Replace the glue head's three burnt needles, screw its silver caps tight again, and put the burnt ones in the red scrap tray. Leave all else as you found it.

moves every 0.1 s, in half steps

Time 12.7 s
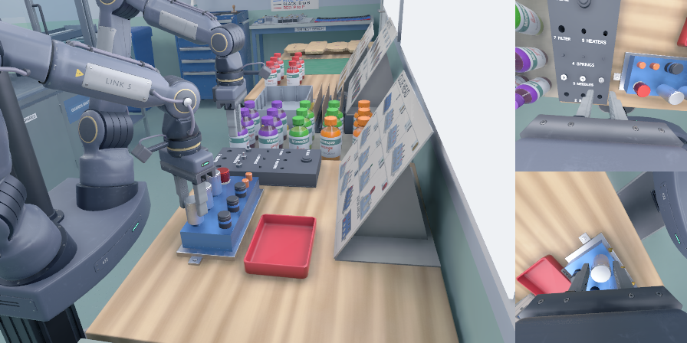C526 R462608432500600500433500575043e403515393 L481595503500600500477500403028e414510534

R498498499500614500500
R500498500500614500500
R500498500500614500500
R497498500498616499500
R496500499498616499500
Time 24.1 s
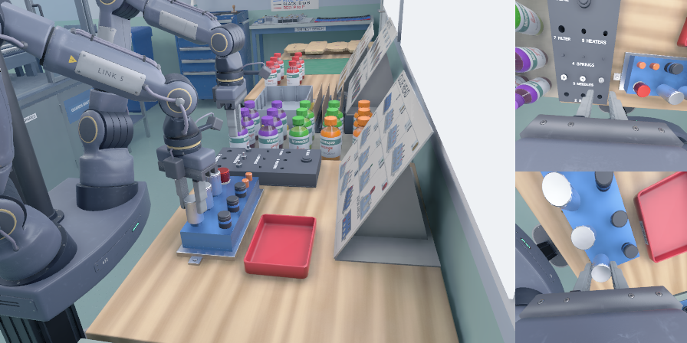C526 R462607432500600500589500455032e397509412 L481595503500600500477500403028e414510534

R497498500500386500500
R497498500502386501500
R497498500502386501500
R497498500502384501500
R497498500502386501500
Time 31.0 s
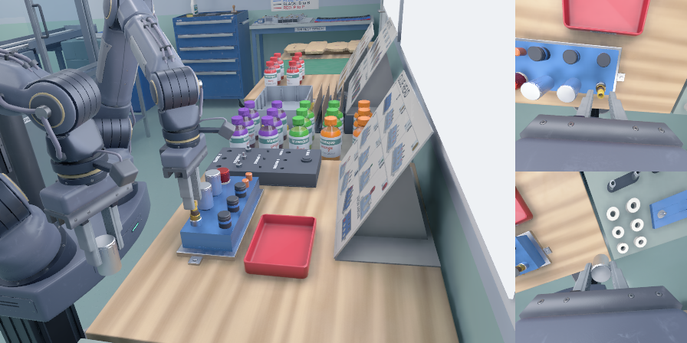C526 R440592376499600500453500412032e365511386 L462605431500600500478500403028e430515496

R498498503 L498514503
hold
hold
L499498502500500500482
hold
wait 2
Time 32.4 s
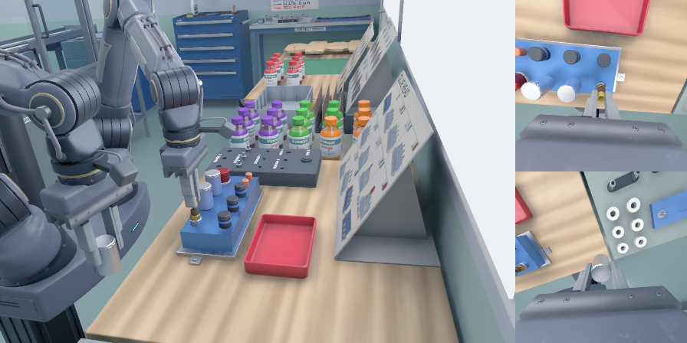C526 R440592376499600500453500412032e365511386 L462602432500600500478500403013e429515497

L510454546
L517470572
L523488593
L526498605
L527498611
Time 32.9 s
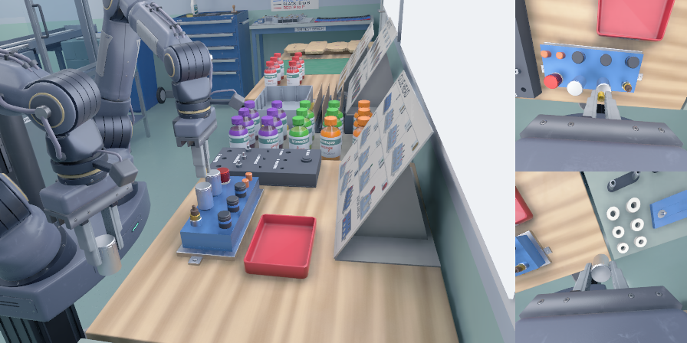C526 R440592376499600500453500412032e365511386 L467596451500600499477499403013e425511512

L527498614
L529498615
L529500615
L529500612
L527500611
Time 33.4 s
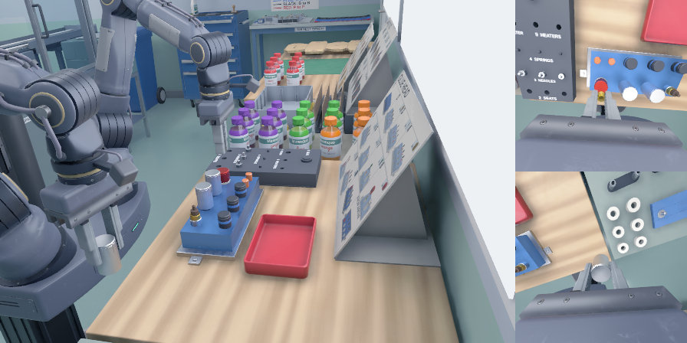C526 R440591376499600500453500412032e365511386 L475596480500600499477499403013e419510527

L528502609
L526522600
L519544582
L510558552
L504558524
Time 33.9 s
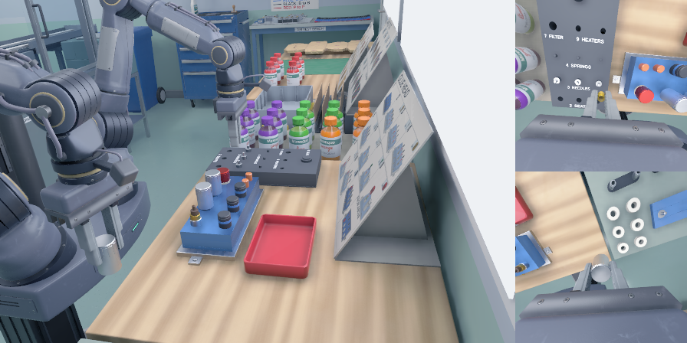C526 R440591376499600500453500412032e365511386 L481604503500600499477499403013e417511533

L499546507
L499530502
L497514500
L497504500
hold
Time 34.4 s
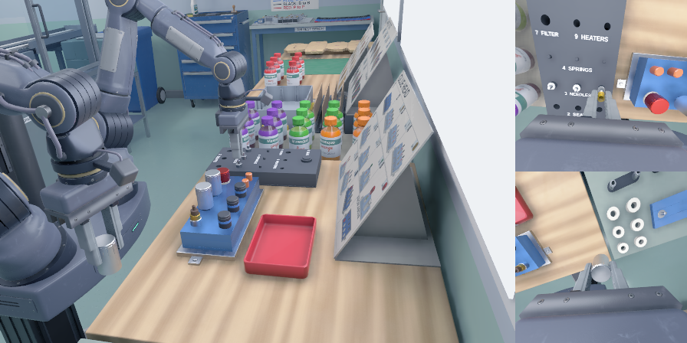C526 R440591376499600500453500412032e365511386 L481611503500600500478500403013e421512531

hold
hold
hold
L498498499
hold
L498500499
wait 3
L499502502
L499506502
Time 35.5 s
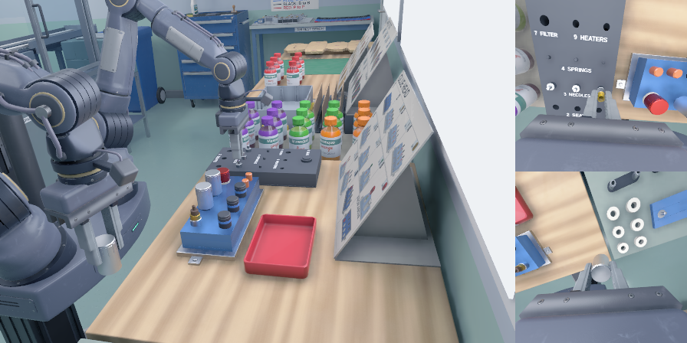C526 R440591376499600500453500412032e365511386 L481612503500600500478500403013e421512531

L499510502
L499510502
L499510502
L499508502
L498508499
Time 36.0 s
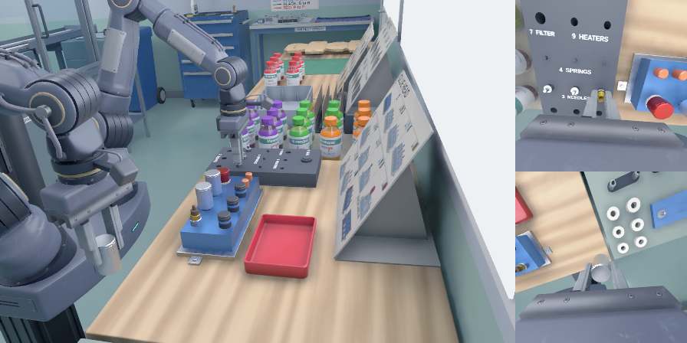C526 R440591376499600500453500412032e365511386 L481615503500600500478500403013e422512531

L497508500
hold
L499502502
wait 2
L499500502501500498515
hold
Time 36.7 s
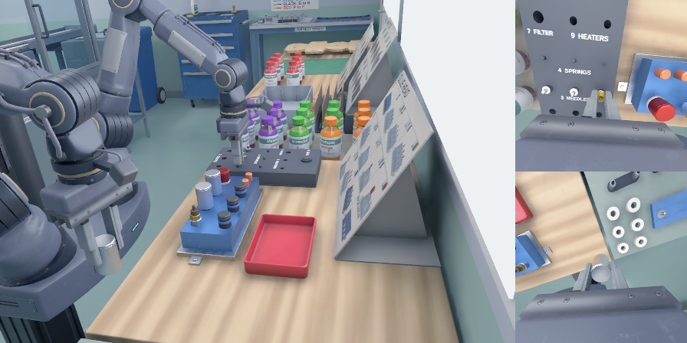C526 R440591376499600500453500412032e365511386 L481616503500600500478500403013e423512530

hold
hold
L498498499
hold
L497488500
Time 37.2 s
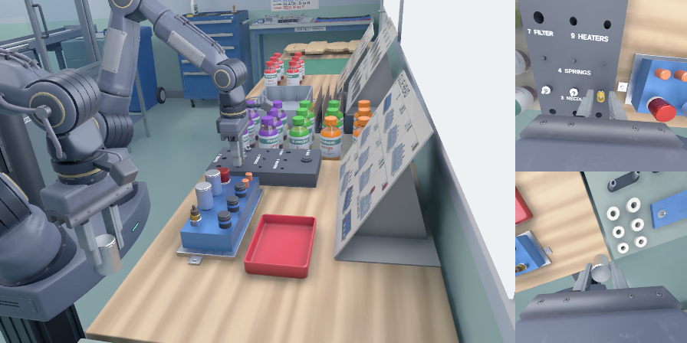C526 R440591376499600500453500412032e365511386 L481616503500600500478501403028e423512530

L499470502
L498444496
L496420489
L489418468
L482436439
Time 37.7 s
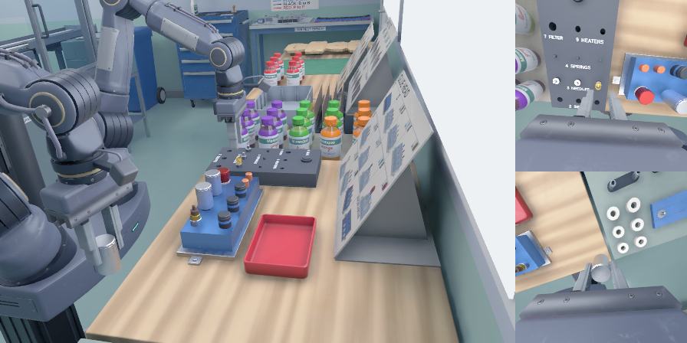C526 R439591376499600500453500412032e365511386 L481601500501600500478500403028e416511533

L476460415
L473484402
L471496395
L468500395
L468500395
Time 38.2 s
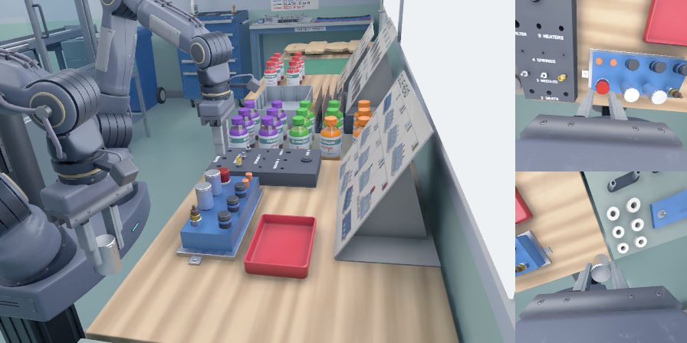C526 R440591376499600500453500412032e365511386 L474596475500600501478501403028e420510525

L470500397
L471500398
L472498396
L472498396
L473500402
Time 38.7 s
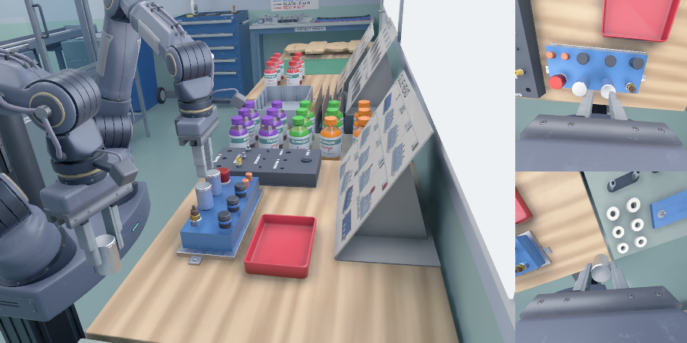C526 R440592376499600500453500412032e365511386 L467596447500600501478501403028e426512509

L474504413
L479512430
L485518455
L492524478
L497520495
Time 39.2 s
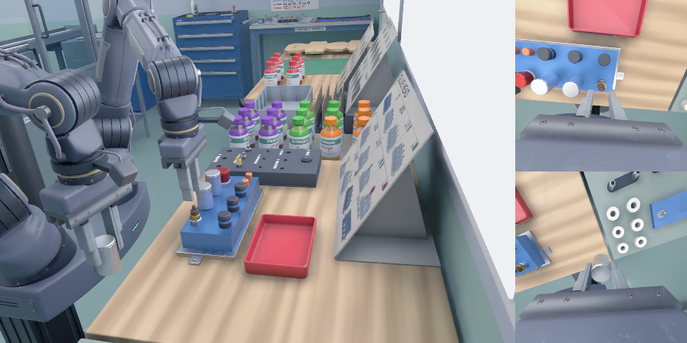C526 R439592376499600500453500412032e365511386 L462600431500600501478501403028e429515497

L499510502
hold
L499498502
hold
L499510502
L498528503
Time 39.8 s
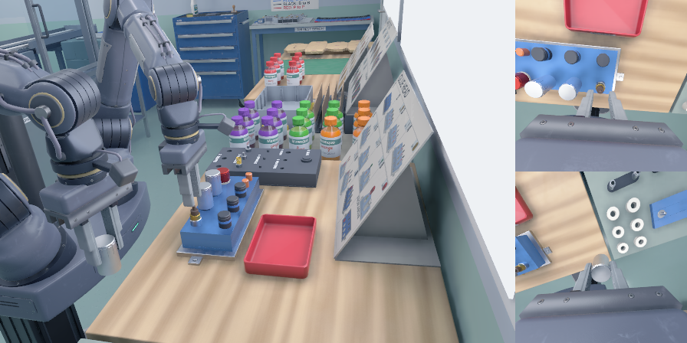C526 R439592376499600500453500412032e365511386 L462603431500600500478501403028e430515496

L498540503
L499536502
L499524502
L498510503
hold
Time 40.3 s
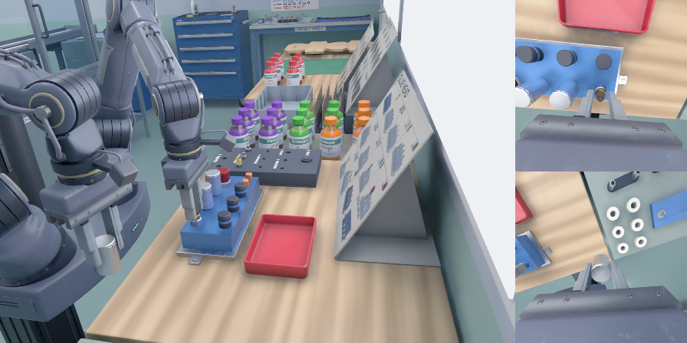C526 R440592376499600500453500412032e365511386 L462610431500600501478501403028e431516494

hold
L499498502499500502485
hold
hold
hold
hold
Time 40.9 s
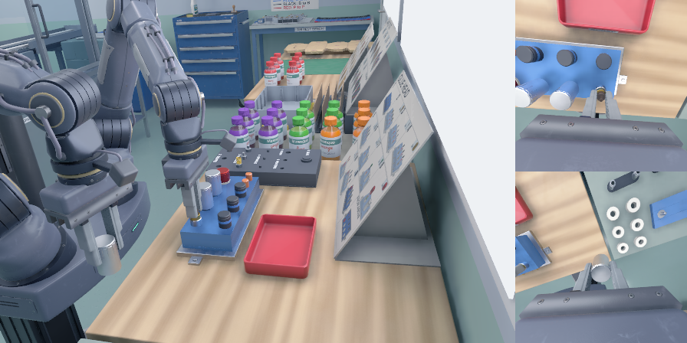C526 R439592376499600500453500412032e365511386 L462610431500600500478500403015e432516494

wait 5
L499500504
hold
hold
hold
L499482502
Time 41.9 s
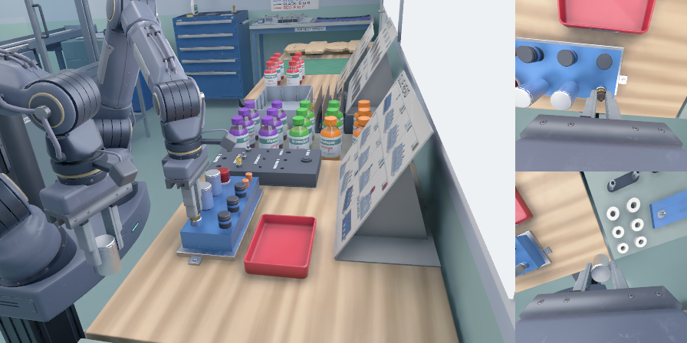C526 R439592376499600500453500412032e365511386 L462609431500600500478500403015e432516495

L499464502
L498450503
L499446502
L510438497500500497500
L523436490499500494500
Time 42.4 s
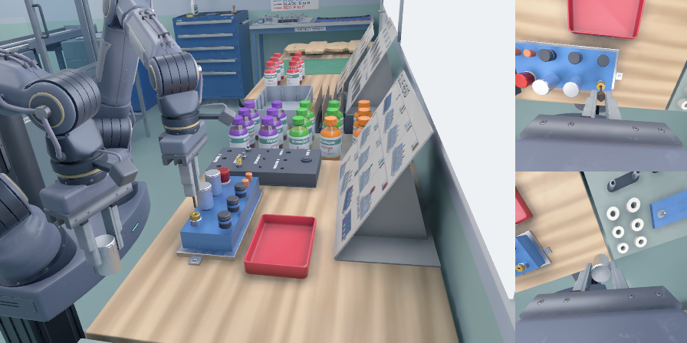C526 R439592376499600500453500412032e365511386 L464596431501600500478500403015e429514497

L550454479497498490500
L572480468497498488500
L591498460497500485500
L599502456495500483500
L606502454496500482500
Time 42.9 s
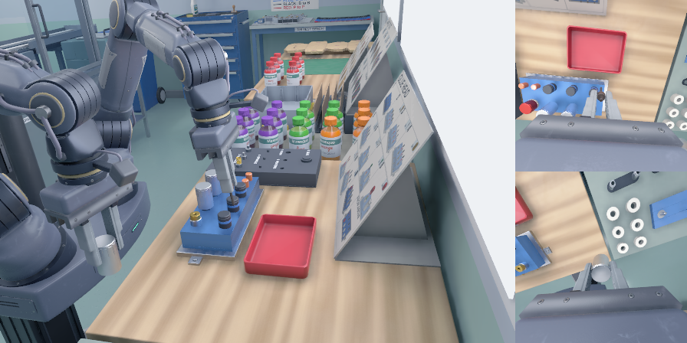C526 R440592376499600500453500412032e365511386 L485592421513599497478500402015e434520489

L604506455496500482500
L598524457495500483500
L583546463495500483500
L557564476497500488500
L530570488
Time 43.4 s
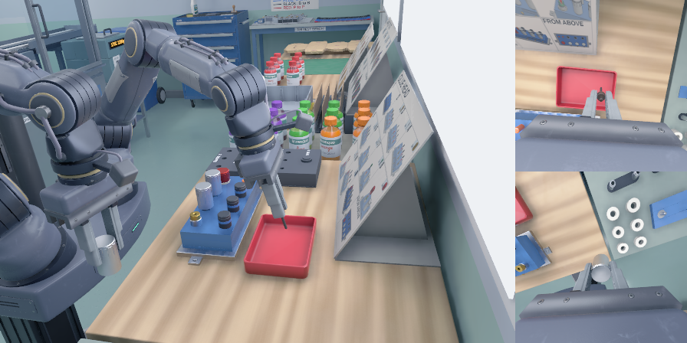C526 R440592376499600500453500412032e365511386 L506602412524597495478501402015e444532476

L510558497
L502538501
L499518502498500499500
hold
hold
hold
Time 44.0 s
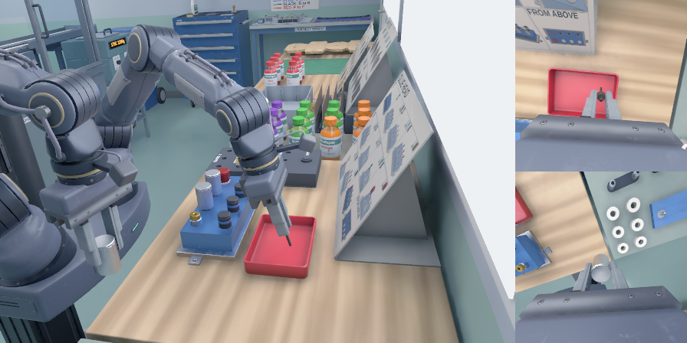C526 R439592376499600500453500412032e365511386 L507610411525597495478500402015e445535475

L496520502498502499500
L496542502
L496548502
L496538502
L486524504500502503500
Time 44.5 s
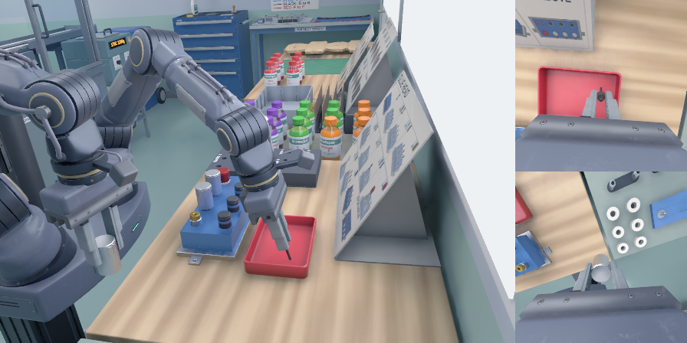C526 R440592376499600500453500412032e365511386 L506618411526596494477500403015e446536474

L477514507502502507500
L473516509501500508500
L474522507501500508500
L479524507501500508500
L485524506504500508507
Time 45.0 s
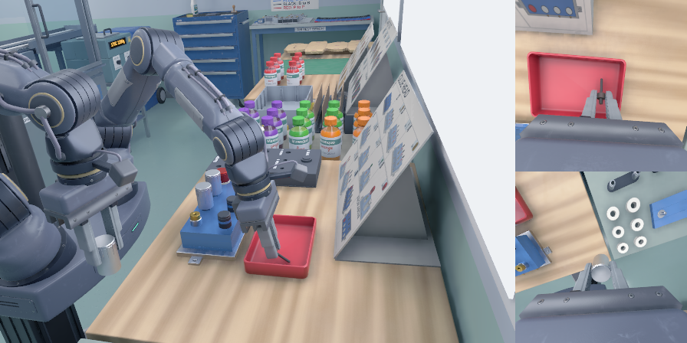C526 R439592376499600500453500412032e365511386 L501623412519598495477500403015e447536474

L491514505
L496504502
hold
hold
hold
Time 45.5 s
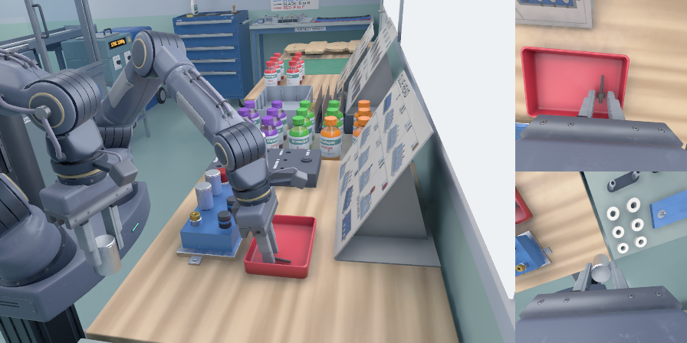C526 R439592376499600500453500412032e365511386 L500625412517598496477500403023e447537474

L499478502
L498454503499500502500
L498426503
L497410510
L492414532
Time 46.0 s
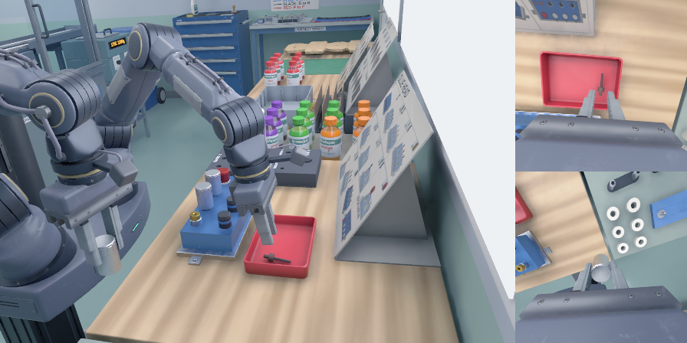C526 R439592376499600500453500412032e365511386 L500612413517599496477500403023e445533477

L488432560500500503500
L483460586501500506500
L480484599502498507503
L477496609
L478500608501500506500
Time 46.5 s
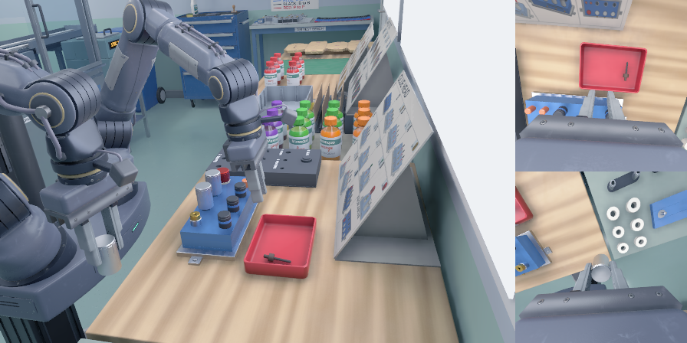C526 R440592376499600500453500412032e365511386 L495603434513599497477500403023e440521494

L476500611502500507500
L475500608502500507500
L477498609502500507500
L478498608502500507500
L477498612502500507500
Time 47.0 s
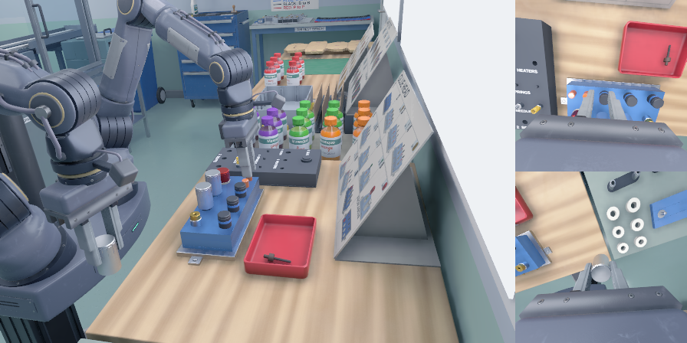C526 R440591376499600500453500412032e365511386 L490603462508600498477499403026e432514514

L477500609502500507500
L476500611502500507500
L477500607503500505503
L478498605503498505500
L481500595501498506500
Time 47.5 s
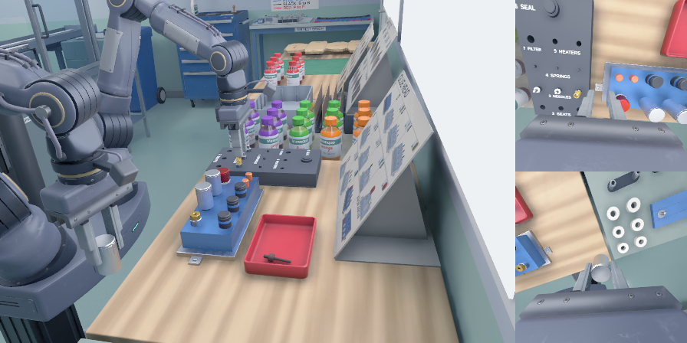C526 R439591376499600500453500412032e365511386 L484603491503600499478500403026e422511529

L483512576501500506500
L487524558
L491528534
L496526515
L498516503
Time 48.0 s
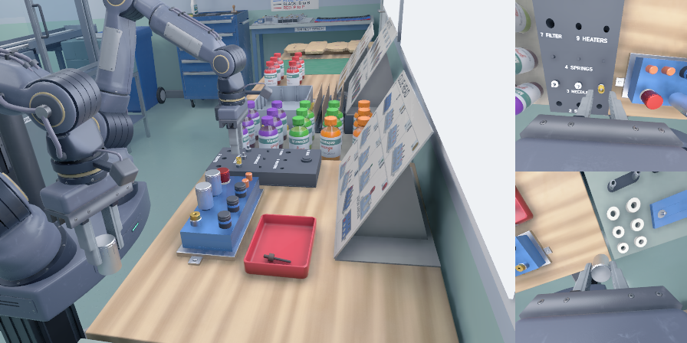C526 R440591376499600500453500412032e365511386 L481608503500600499477499403029e419512533

hold
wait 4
L500498500
hold
hold
hold
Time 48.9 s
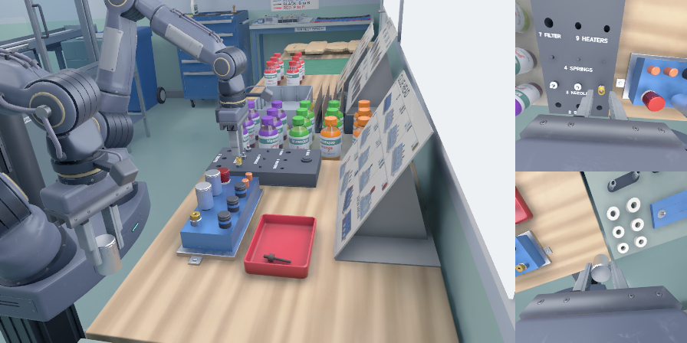C526 R440591376499600500453500412032e365511386 L481609503500600500478500403029e420512533

L498522499
L498542499
L497546500
L496536502
L497520500
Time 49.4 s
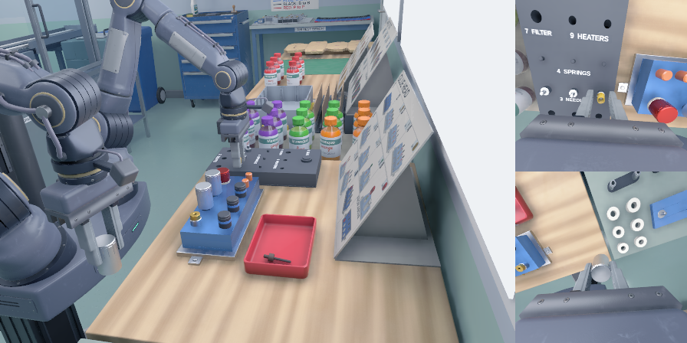C526 R440591376499600500453500412032e365511386 L481618503500600500478500403029e424513531

L497506500
hold
L497498500500500500483
hold
hold
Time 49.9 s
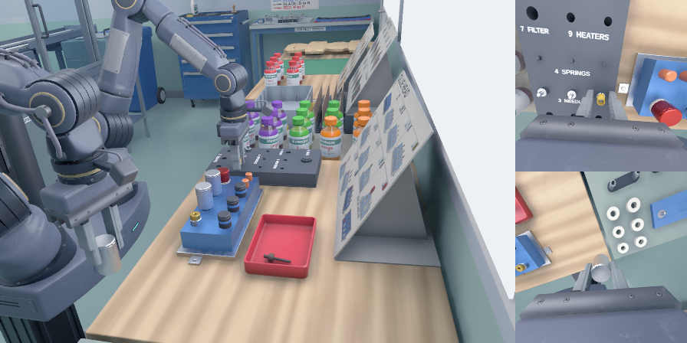C526 R440591376499600500453500412032e365511386 L481619503500600500478500403028e425513531

hold
hold
hold
L500498500500500500496
hold
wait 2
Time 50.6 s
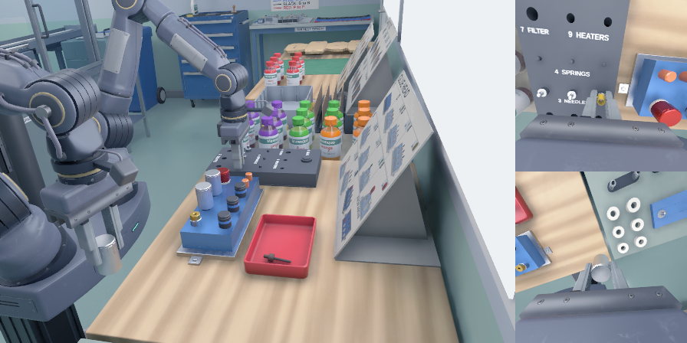C526 R440591376499600500453500412032e365511386 L481619503500600500478500403015e425513530

L497482500
L497464500
L497452500
L497446500
L498432499
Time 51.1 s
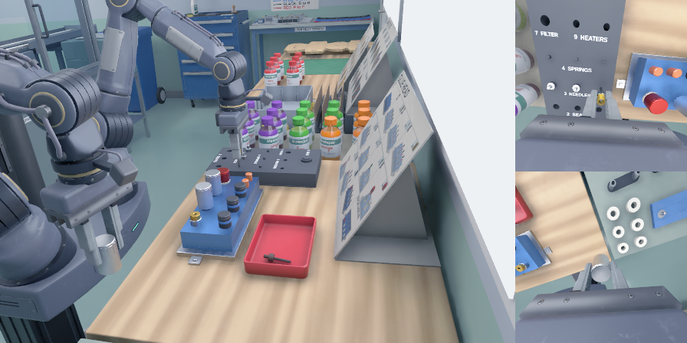C526 R440591376499600500453500412032e365511386 L481610503500600500478500403015e420512532

L496420492
L491414470
L484420446
L477444423
L474468408
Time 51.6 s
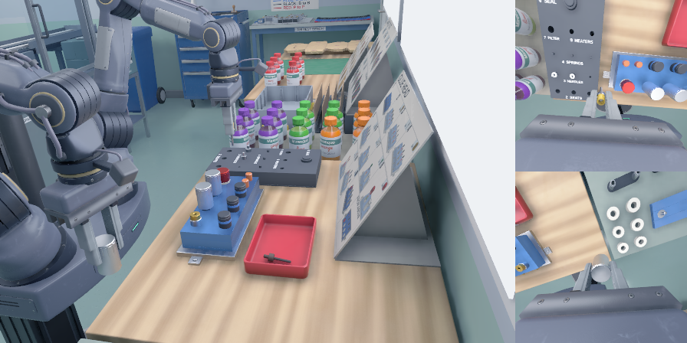C526 R439591376499600500453500412032e365511386 L478590493500600500478500403015e415510533

L471486398
L471496395
L470500397
L471498398
L471498398
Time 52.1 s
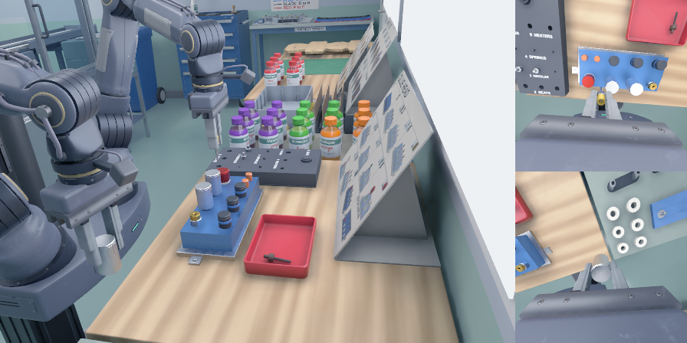C526 R440591376499600500453500412032e365511386 L471589466500600500478500403015e421510522

L471498395
L471498398
L470500400
L474508410
L477520423
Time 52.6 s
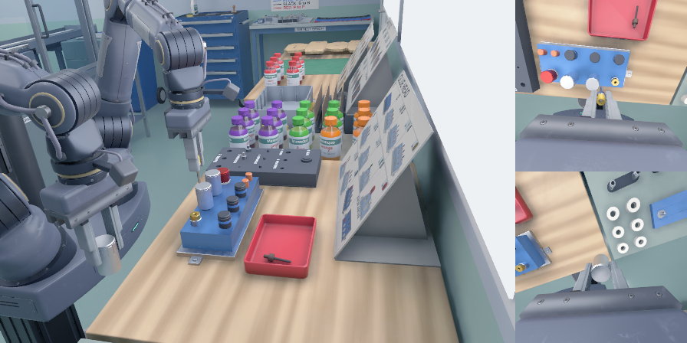C526 R439592376499600500453500412032e365511386 L464589439500600500478500403015e427513506

L484536449
L491546473
L496540492
L498526499
L498512503
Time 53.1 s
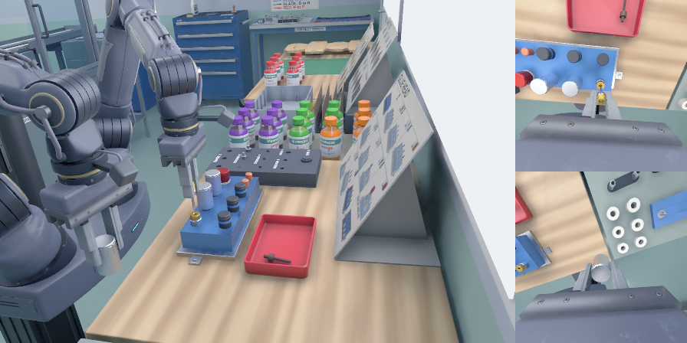C526 R440592376499600500453500412032e365511386 L462599431500600500478500403015e430515498

hold
hold
hold
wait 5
L499500504
L499506504
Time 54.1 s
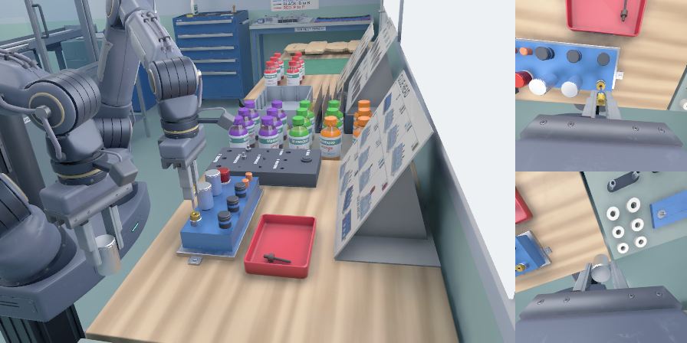C526 R439592376499600500453500412032e365511386 L462600431500600500478500403015e430515498

L498510503
L499510502
L499510502
L499510502
L498510503
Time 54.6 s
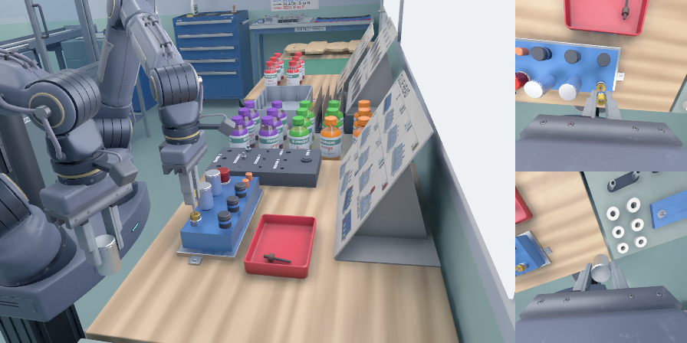C526 R439592376499600500453500412032e365511386 L462603431500600500478500403015e431515498

L498508503
L499508502
L499510502
L499510502
L500510503
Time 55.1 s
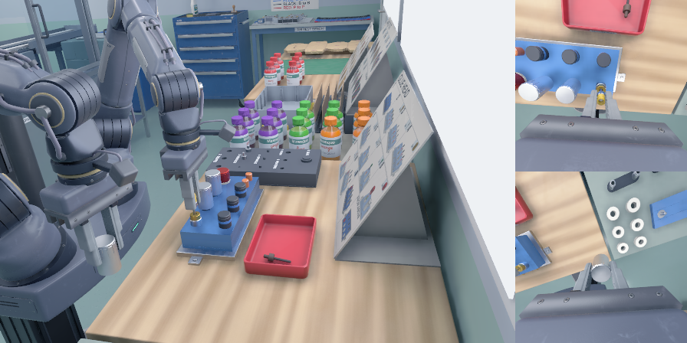C526 R439592376499600500453500412032e365511386 L462605431500600500478500403015e432516497

L500510503
L498510503
L498508503
L499508502
L499508502
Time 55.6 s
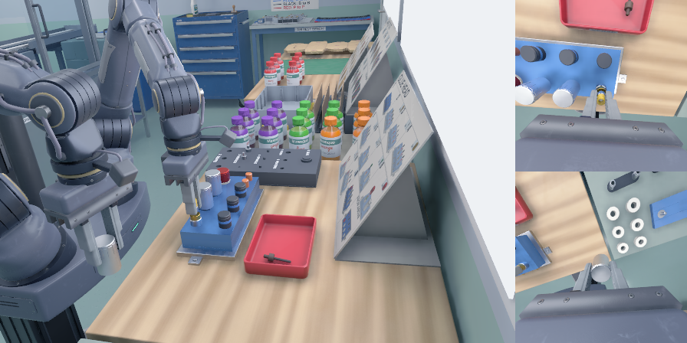C526 R439592376499600500453500412032e365511386 L462608431500600500478500403015e432516496

L499510502
hold
L500504503
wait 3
L498498503500500500513
hold
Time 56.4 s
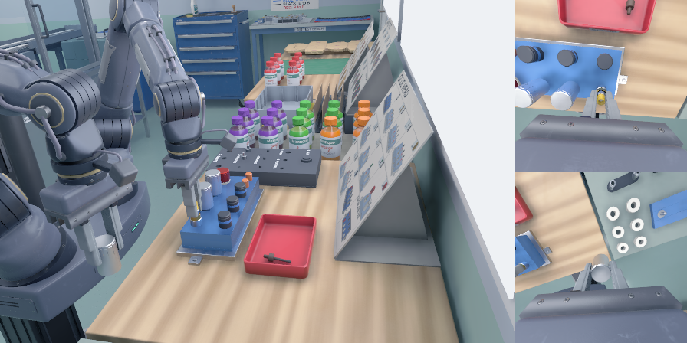C526 R440592376499600500453500412032e365511386 L462610432500600500478500403015e433517496

hold
hold
hold
hold
L499488502
L499470502
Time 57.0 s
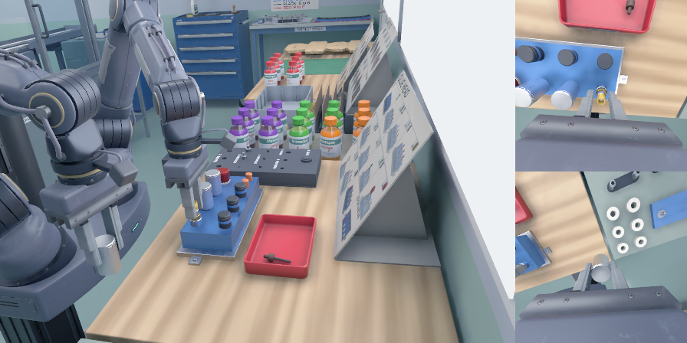C526 R440592376499600500453500412032e365511386 L462609432500600500478500403028e432517496

L499448504
L499434507
R503498510500498497500 L504440524
R508498522500492497500 L511458547
R513496541500482500500 L517478572
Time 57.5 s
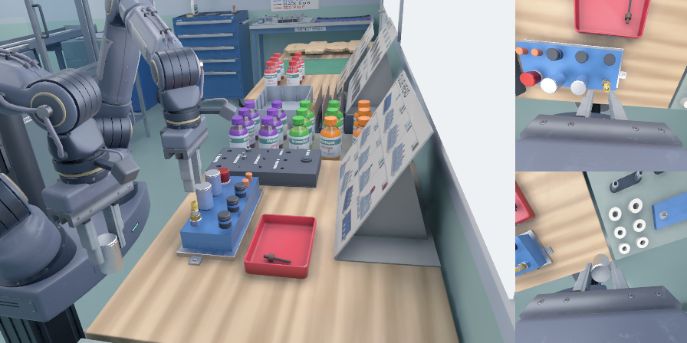C526 R440592377501600500455500411032e365511386 L464595436500600500478500403028e429513503

R521496560500474500500 L522492591
R528496574500468500500 L525498604
R530496578500464500500 L525500610
R530498578500464500500 L525500607501500498500
R529498576501466498500 L525500604
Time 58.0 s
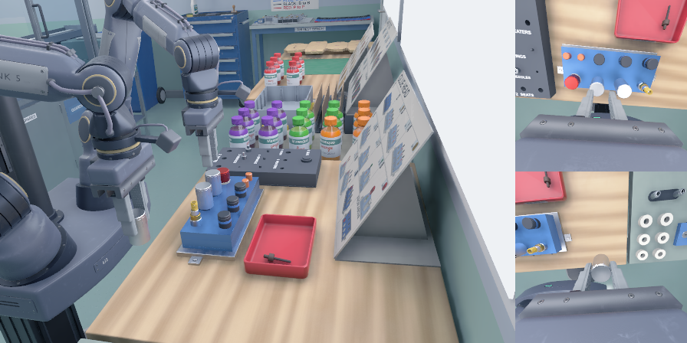C526 R447591395500600500481500402032e373512382 L470595462500600500478500403028e423511520

R530498578500466500500 L526500605
R529496576500466500500 L526500605
R530496578500464500500 L526500605
R530498578501464498500 L525498607
R530498575501466498500 L523498605
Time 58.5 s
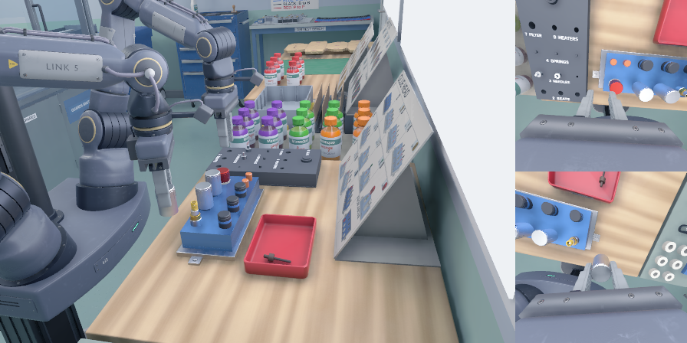C526 R456591415500600500513500401032e388515379 L477595489500600500478500403028e416510532

R527498572501468498500e567520499 L525500607
R523496561500472500500 L523500597
R518498548500478500500 L521500583
R513498538500482500500 L516498566
R509498525500488500500 L510498546
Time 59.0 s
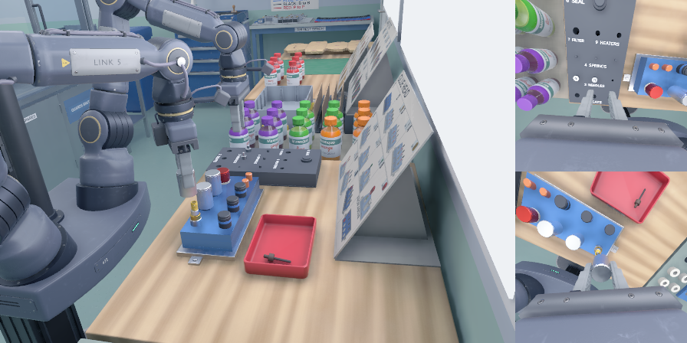C526 R462591430500600500536500407032e402519381 L483595513500600500478500403028e413511536

R503498512501494498500 L504498524
L501498508
hold
R498498499
hold
hold
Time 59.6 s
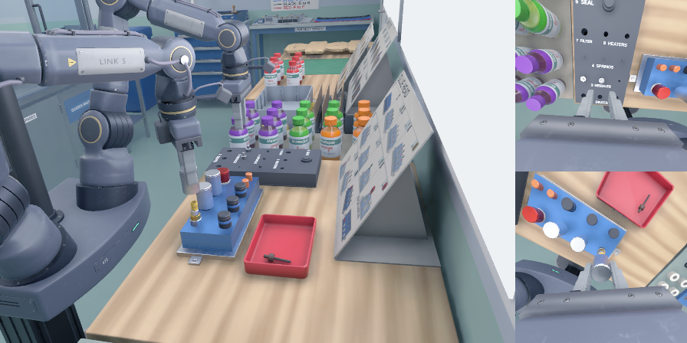C526 R462590432501600500539500408032e404520381 L484595516500600500478500403028e413511537

hold
R497500498 L497500498
L498500496
hold
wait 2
R498512499500496500500
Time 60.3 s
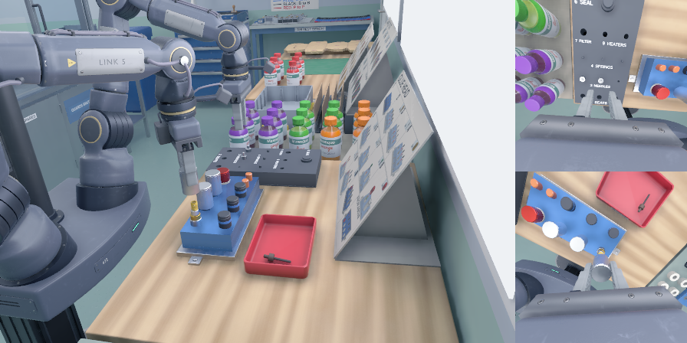C526 R462591432501600500539500408032e403520381 L484595516500600500478500403028e413511537

R498528499500492500500
R497540500500488500500
R497544500500488500500
R497540500500488500500 L497498500
R498534499500490500500
